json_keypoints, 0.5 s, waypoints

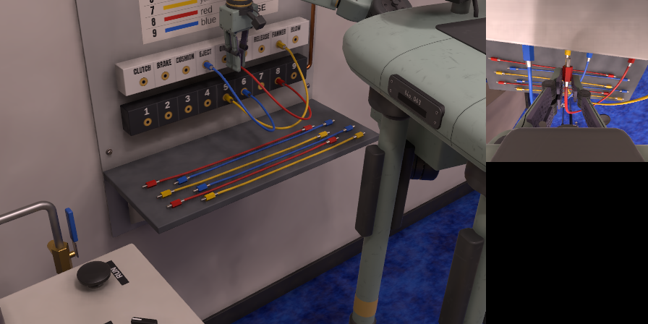R 745 166 1046, 6 2 -100, 37 -93 1, 14. Base. Camera -605 657 1637, 80 -30 -53, -35 -94 -1
{"arm": {"points": [737.5, 163.6, 1166.0, 738.2, 181.6, 1046.1, 750.9, 149.8, 1046.3]}, "base": [0.0, 0.0, 0.000]}

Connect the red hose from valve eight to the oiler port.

{"arm": {"points": [750.0, 166.3, 1165.7, 752.7, 178.2, 1045.9, 759.2, 159.2, 1045.9]}}
